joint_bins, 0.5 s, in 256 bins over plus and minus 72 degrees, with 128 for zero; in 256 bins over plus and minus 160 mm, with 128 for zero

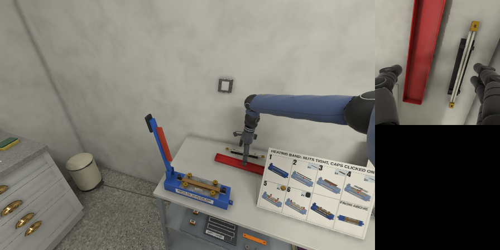R joints 95 24 -116 67 -70 13 139, 953 -222 67, 0 -1 -100, 100 -8 0, 150, tips 0 -87 177, 15 86 178, -15 85 178. Torso joints 730. Camera 149 9 766, 83 14 -54, 16 -99 0

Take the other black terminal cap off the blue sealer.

143 133 117 163 137 128 54 187 128 135 128 128 115 128 128 114 128 128
